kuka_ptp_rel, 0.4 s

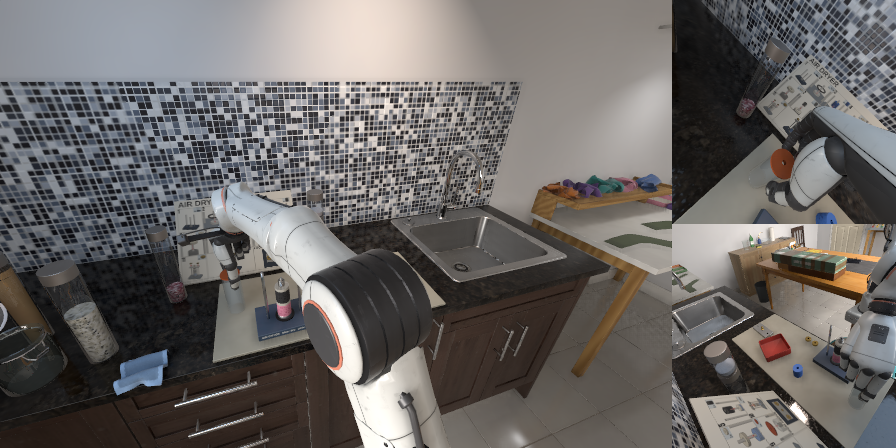R joints -22 22 78 -14 50 -11, 716 285 126, 0 0 -100, 93 36 0, 40, tips 22 24 176, 21 109 178, 9 61 105, -14 57 93, -31 57 81. Torso joints 430. Camera 31 137 618, 86 -20 -46, -23 -97 0

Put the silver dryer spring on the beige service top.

PTP_REL {A1 -0.05, A2 -0.24, A3 -3.93, A4 -1.42, A5 4.96, A6 -1.49}
GRIP(39.7)
SET_middle({middle_x 0.0, middle_y -0.4, middle_z 1.1})
SET_little({little_x -0.1, little_y -1.1, little_z 2.3})
